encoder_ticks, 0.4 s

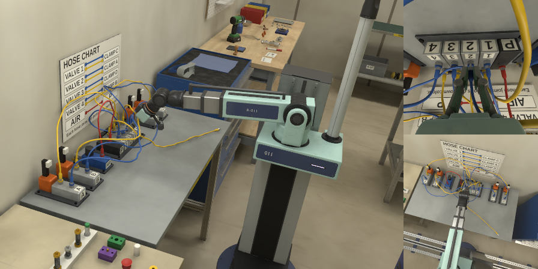R joints 84 84 61 61 -5 -48 8, 112 -711 103, 0 -60 -80, 100 1 0, 11. Torso joints 706. Base. Camera 1712 34 1020, -86 -22 -46, -30 94 12
3003,3004,61,61,1994,1505,2136,11,706,0,0,2048

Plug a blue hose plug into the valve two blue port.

3003,3005,61,61,1994,1505,2136,0,706,0,0,2048
